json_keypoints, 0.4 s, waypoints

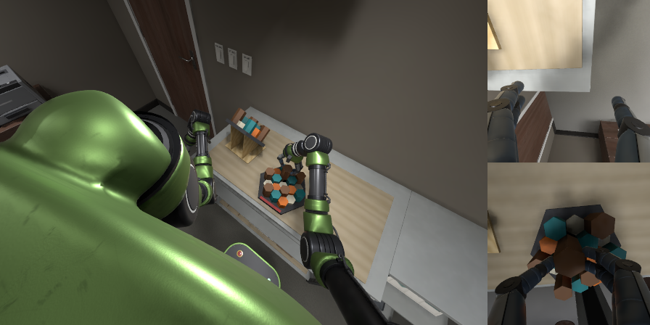R 547 136 157, -1 -3 -100, 0 -100 3, 37, tips 0 -27 144, 12 28 146, -12 28 146. L 389 622 87, 15 19 -97, -98 18 -11, 126, tips 0 75 145, 12 -74 147, -12 -74 147. Base. Camera 89 46 849, 42 34 -84, 62 -78 0
{"right": {"points": [548.1, 139.8, 276.5, 547.0, 164.9, 155.6, 546.7, 107.4, 157.4], "thumb": [0.0, -26.6, 144.3], "index": [11.5, 28.1, 146.5], "middle": [-11.5, 27.9, 146.3]}, "left": {"points": [371.5, 599.5, 203.8, 317.6, 634.9, 78.9, 460.4, 608.8, 95.4], "thumb": [0.0, 75.2, 145.4], "index": [11.5, -74.1, 146.5], "middle": [-11.5, -74.1, 146.5]}, "base": [0.0, 0.0, 0.000]}

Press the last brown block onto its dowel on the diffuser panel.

{"right": {"points": [548.1, 141.5, 243.1, 546.9, 159.3, 122.6, 546.7, 116.4, 123.9], "thumb": [0.0, -0.6, 134.3], "index": [11.5, 4.0, 138.5], "middle": [-11.5, 3.9, 138.3]}, "left": {"points": [371.5, 599.3, 203.8, 317.6, 634.8, 79.0, 460.4, 608.7, 95.5]}, "base": [0.0, -0.1, 0.000]}
